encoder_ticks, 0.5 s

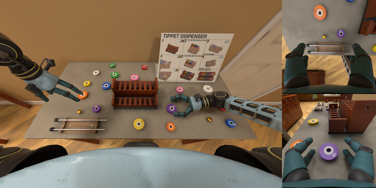R joints 35 81 -73 107 155 -54 -25, 348 -195 40, 0 93 -37, 100 0 0, 78, tips 19 -48 131, 19 47 131, -19 47 131, -19 -47 131. L joints 22 106 -14 132 -72 87 -53, 330 340 191, 0 0 -100, 0 -100 0, 112, tips 19 66 131, 19 -66 131, -19 -66 131, -19 66 131. Torso joints 707. Base. Head 0 58. Camera 121 0 543, 53 0 -85, 0 -100 0
2447,2971,1222,3261,3816,1438,1763,78,19,-48,131,19,47,131,-19,47,131,-19,-47,131,2303,3258,1891,3555,1223,3033,1443,112,19,66,131,19,-66,131,-19,-66,131,-19,66,131,707,0,0,2048,2049,2709

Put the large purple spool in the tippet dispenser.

2433,2958,1220,3242,3840,1432,1731,78,19,-48,131,19,48,132,-19,48,132,-19,-48,132,2303,3258,1891,3555,1223,3034,1443,112,19,66,131,19,-66,131,-19,-66,131,-19,66,131,707,0,0,2048,2049,2709
